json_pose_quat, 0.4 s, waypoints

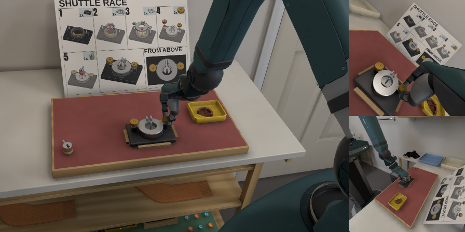R 587 -45 76, 2 7 -100, 98 -21 0, 7, tips 14 30 123, 16 61 125, 7 45 63. Base. Camera -46 398 689, 63 -47 -62, -53 -84 9
{"arm": {"position": [0.587, -0.045, 0.076], "rotation": [0.023, -0.779, -0.626, -0.029], "gripper": 0.007, "thumb": [0.014, 0.030, 0.123], "index": [0.016, 0.061, 0.125], "middle": [0.007, 0.045, 0.063]}, "base": [0.000, 0.000, 0.000]}

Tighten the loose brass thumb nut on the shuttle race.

{"arm": {"position": [0.588, -0.043, 0.076], "rotation": [0.050, -0.819, -0.566, -0.077], "gripper": 0.000, "thumb": [0.025, 0.071, 0.102], "index": [0.024, 0.024, 0.104]}}
